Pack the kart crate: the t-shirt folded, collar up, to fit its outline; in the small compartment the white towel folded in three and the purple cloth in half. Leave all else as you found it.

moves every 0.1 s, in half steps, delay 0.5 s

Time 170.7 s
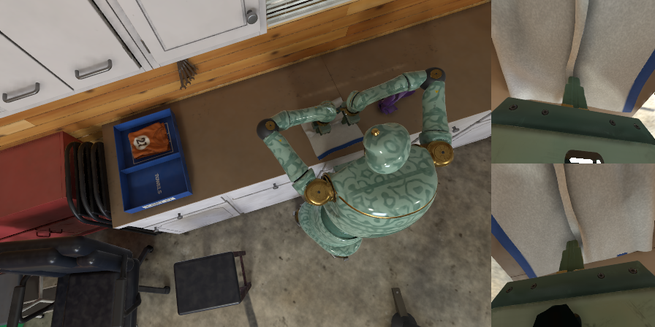C570 R595812408498600503472497596000e665741417 L560812398499600504529504404000e496740368

hold
R503498499500500500510 L500498496500500500510
R511490489500500500508 L503490482500498500508
R521480478498498499506 L503480465498494499513
R531476469 L505476453498492499500
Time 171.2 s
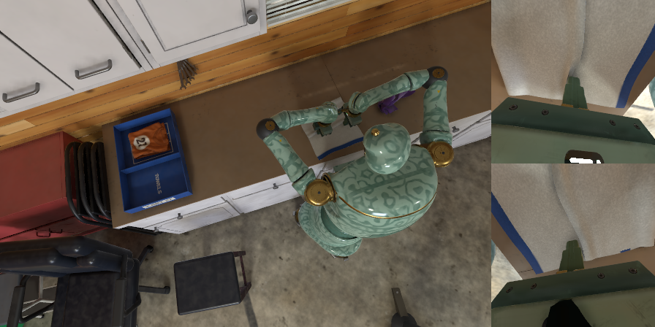C570 R595810406499600503472497596000e665740417 L561810396499600503529504404000e496738368

R532478465496496499510 L505478448496492499510
R532484465 L505484446496492499500
R531488465496496499507 L505488446496492499506
R526492465 L506492451497492501500
R523498468 L506498455498492499503
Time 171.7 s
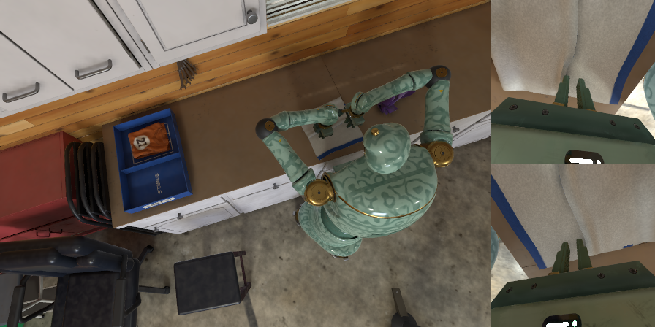C570 R599807402499600502471497596014e669737416 L561806390499600503532503405015e495735366

R520508471499498497500 L505506459498494499500
R517514472501498498505 L504514461498494499500
R514520475500498500500 L506520466500494500500
R511524476 L507524471500496500504
R509528482 L507526477
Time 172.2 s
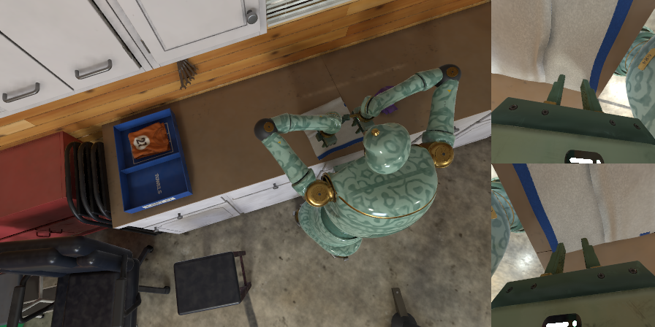C570 R606804393499600500469499595032e674734414 L563804377500600501539501408034e495730364

R505526487500498500500 L505524482500498500500
R501514492 L502514490
R500504496
R501500498 L501500498
hold
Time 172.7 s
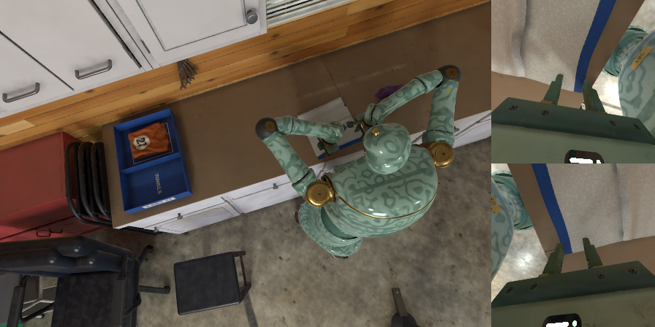C570 R610810387500600500467500595037e674737415 L564809369500600500543501410038e496731365

hold
hold
R500502500 L501504498
R500508500 L501508498
R501510498 L500508500
R501506498 L500504500
